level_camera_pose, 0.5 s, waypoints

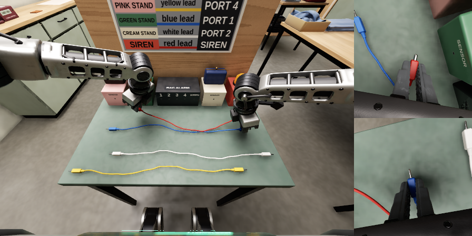R 264 419 295, 34 94 1, 1 1 -100, 11. L -163 385 376, -29 94 17, 51 0 86, 11. Base. Head 0 50. Camera 451, 0 77 64, 100 0 0
R566605324534594501501501400011 L459596344471594517551500586011 B500500500 E500500

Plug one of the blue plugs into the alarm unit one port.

R562598312534594501503500400000 L462595344473594520559500580000 E500497
